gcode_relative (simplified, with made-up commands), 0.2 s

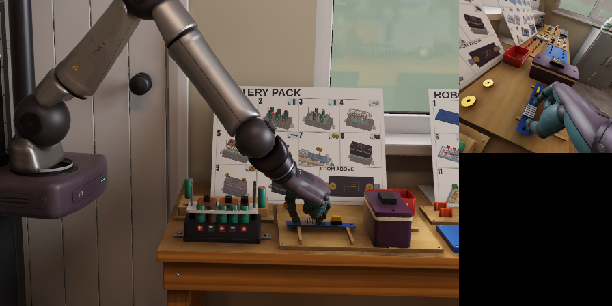R 618 66 27, -6 37 -93, 99 17 0, 19, tips 16 24 124, 15 71 125, 6 45 63, -10 42 56, -22 41 51. Base. Camera 734 -1326 475, -20 96 -22, 98 20 1

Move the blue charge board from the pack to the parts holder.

G91 G1 X0.6 Y-0.7 Z9.3 A0.0 B0.0 C0.0 S24.8
M100 (thumb) -1.1 -1.0 -0.1
M100 (index) -0.1 -1.0 -0.1
M100 (middle) 0.0 0.0 3.0
M100 (ring) 0.0 -1.4 4.4
M100 (little) 0.0 0.0 3.0
